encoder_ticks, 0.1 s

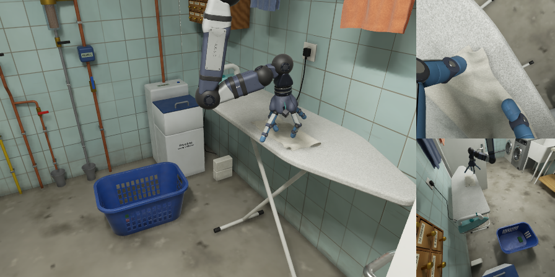R joints 34 -16 135 -1 -112 -122, 182 -124 948, 10 -7 -99, 3 100 -7, 61, tips 0 -38 147, 114 0 129, 0 38 146, -114 0 129. Torso joints 667. Base. Camera -662 -754 1466, 54 70 -47, 79 -62 -2
2437,1866,3585,2041,773,656,61,0,-38,147,114,0,129,0,38,146,-114,0,129,667,0,0,2048

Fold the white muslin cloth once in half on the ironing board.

2434,1867,3582,2042,775,652,61,0,-39,147,115,0,129,0,38,146,-115,0,129,667,0,0,2048
